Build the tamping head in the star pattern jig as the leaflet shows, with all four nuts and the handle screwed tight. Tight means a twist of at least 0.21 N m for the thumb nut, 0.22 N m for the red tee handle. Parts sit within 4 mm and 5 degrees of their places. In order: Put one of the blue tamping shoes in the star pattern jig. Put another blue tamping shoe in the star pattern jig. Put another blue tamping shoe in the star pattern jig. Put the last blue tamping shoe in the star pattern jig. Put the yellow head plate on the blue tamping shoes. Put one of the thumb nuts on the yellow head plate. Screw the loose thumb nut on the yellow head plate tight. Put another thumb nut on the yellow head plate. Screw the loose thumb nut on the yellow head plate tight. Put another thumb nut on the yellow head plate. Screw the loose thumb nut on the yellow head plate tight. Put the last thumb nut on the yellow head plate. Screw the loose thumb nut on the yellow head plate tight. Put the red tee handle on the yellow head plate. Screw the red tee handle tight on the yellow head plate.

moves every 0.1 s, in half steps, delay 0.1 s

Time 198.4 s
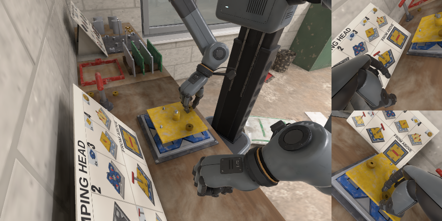C542 R528617386501600500415501447008t517529623i525563624m506545564r486543556e501508448 L531602300501600501597500477024t517481624i526426625m506456575r487459566e611527348

R495500507500508500500
R500500503500498500500
hold
hold
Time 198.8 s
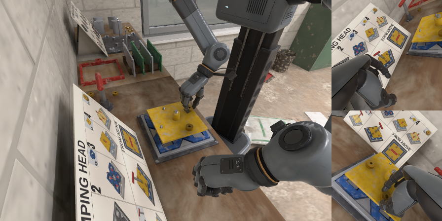C542 R529617386501600499414501448008t517529623i525563624m506545564r486543556e501509448 L531602300501600501597500477024t517481624i526426625m506456575r487459566e611527348

hold
hold
R494500505500500500500t505518494i498482493
R493500508503496500500t501505499i499495499
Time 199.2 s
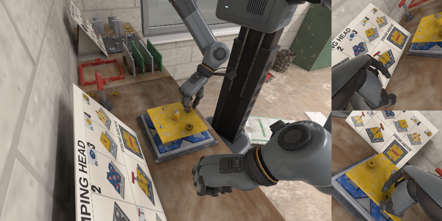C542 R529617386501600499415501448008t517530623i525563624m506545564r486543556e501509448 L530602300501600501597500477024t517481624i526426625m506456575r487459566e611527348

R495500507503492500500t500499500i500501500 L501498502
R495500507500488500500t500499500i500501500 L498498501
R494500505500470500500t500499500i500501500
R495500504500450500500t500498500i500502500e485478520
